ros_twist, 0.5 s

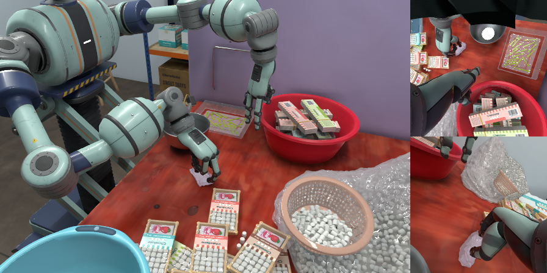R 560 -131 21, -1 0 -100, 96 -28 -1, 17, tips 15 21 124, 19 34 74, 4 71 125, -10 32 70. L 691 62 185, 49 56 -67, 38 56 74, 0, tips 55 -103 75, 27 -144 97, 5 -41 64, -18 -145 97. Camera 816 -736 575, -32 77 -55, 92 39 0

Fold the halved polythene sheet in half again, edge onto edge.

right_twist: {linear: {x: -0.007, y: -0.020, z: 0.042}, angular: {x: 0.00, y: 0.00, z: 0.02}}
right_gripper: {position: 0.017}
right_thumb: {thumb_x: 0.000, thumb_y: 0.000, thumb_z: 0.000}
right_index: {index_x: 0.000, index_y: 0.000, index_z: 0.000}
right_middle: {middle_x: 0.000, middle_y: 0.000, middle_z: 0.000}
right_ring: {ring_x: 0.000, ring_y: 0.000, ring_z: 0.000}
left_twist: {linear: {x: 0.000, y: 0.000, z: 0.000}, angular: {x: 0.00, y: 0.00, z: 0.00}}
left_gripper: {position: 0.000}
left_thumb: {thumb_x: 0.000, thumb_y: 0.000, thumb_z: 0.000}
left_index: {index_x: 0.000, index_y: 0.000, index_z: 0.000}
left_middle: {middle_x: 0.000, middle_y: 0.000, middle_z: 0.000}
left_ring: {ring_x: 0.000, ring_y: 0.000, ring_z: 0.000}
